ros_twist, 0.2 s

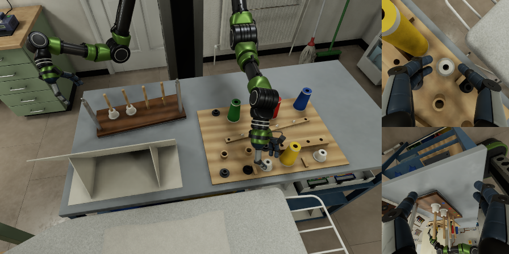R 346 -602 96, 14 39 -91, -94 33 0, 110, tips 0 -65 146, 12 62 147, -12 63 147. L 864 135 58, 40 30 -87, 59 -81 -1, 49, tips 0 33 146, 12 -32 147, -12 -33 146. Base. Camera 1207 -209 813, -59 10 -80, 21 98 -4

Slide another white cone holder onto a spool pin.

right_twist: {linear: {x: 0.000, y: 0.000, z: 0.000}, angular: {x: 0.00, y: 0.00, z: 0.00}}
right_gripper: {position: 0.110}
right_thumb: {thumb_x: 0.000, thumb_y: 0.000, thumb_z: 0.000}
right_index: {index_x: 0.000, index_y: 0.000, index_z: 0.000}
right_middle: {middle_x: 0.000, middle_y: 0.000, middle_z: 0.000}
left_twist: {linear: {x: 0.006, y: -0.001, z: -0.042}, angular: {x: 0.00, y: 0.00, z: 0.00}}
left_gripper: {position: 0.049}
left_thumb: {thumb_x: 0.000, thumb_y: 0.000, thumb_z: 0.000}
left_index: {index_x: 0.000, index_y: 0.000, index_z: 0.000}
left_middle: {middle_x: 0.000, middle_y: 0.000, middle_z: 0.000}
cmd_vel: {linear: {x: 0.000, y: 0.000}, angular: {z: 0.00}}
